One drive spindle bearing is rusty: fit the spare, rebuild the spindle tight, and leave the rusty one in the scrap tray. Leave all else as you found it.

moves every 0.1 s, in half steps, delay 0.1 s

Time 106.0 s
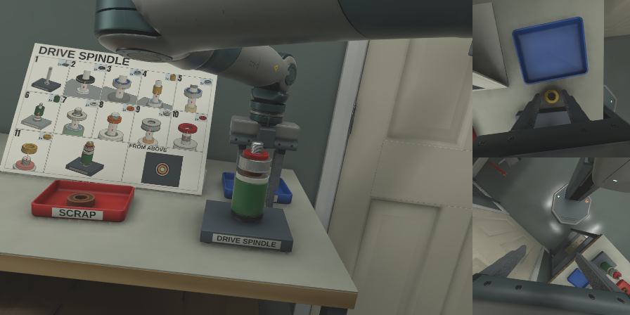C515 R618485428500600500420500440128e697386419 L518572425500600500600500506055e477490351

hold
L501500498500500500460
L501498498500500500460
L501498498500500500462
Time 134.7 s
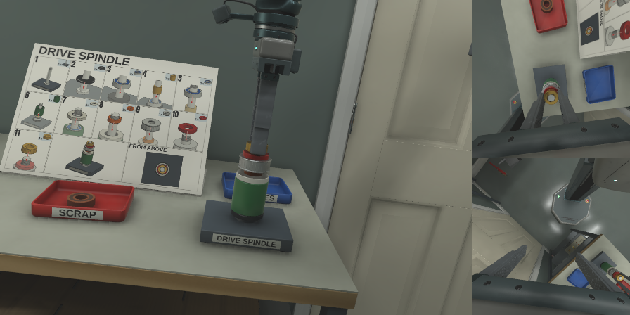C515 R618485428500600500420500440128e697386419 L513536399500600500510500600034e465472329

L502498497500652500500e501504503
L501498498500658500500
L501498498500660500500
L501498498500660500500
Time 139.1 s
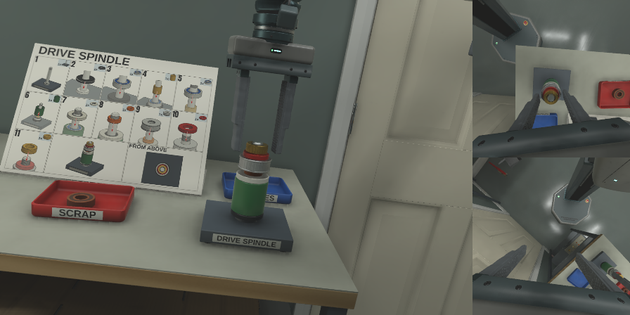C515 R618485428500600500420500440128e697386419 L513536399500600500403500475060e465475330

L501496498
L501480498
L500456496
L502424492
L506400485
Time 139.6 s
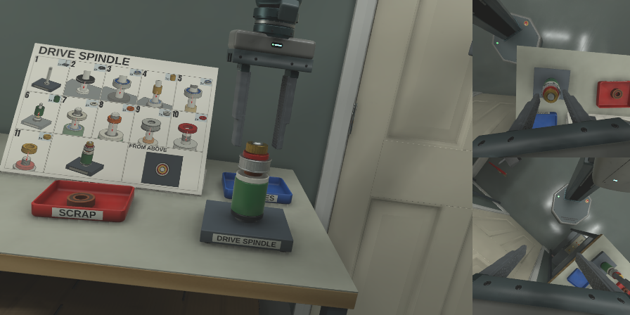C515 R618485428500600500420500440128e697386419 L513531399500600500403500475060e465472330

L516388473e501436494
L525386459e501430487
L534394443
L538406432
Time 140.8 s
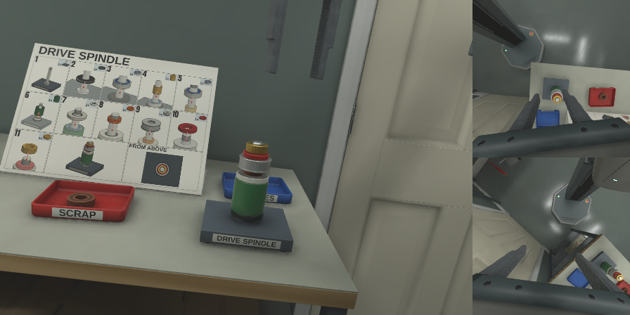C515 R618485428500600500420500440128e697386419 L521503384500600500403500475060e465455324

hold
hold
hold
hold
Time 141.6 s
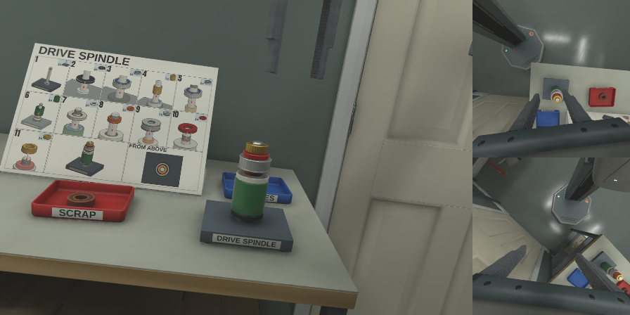C515 R618485428500600500420500440128e697386419 L521503384500600500403500475060e465455324

done
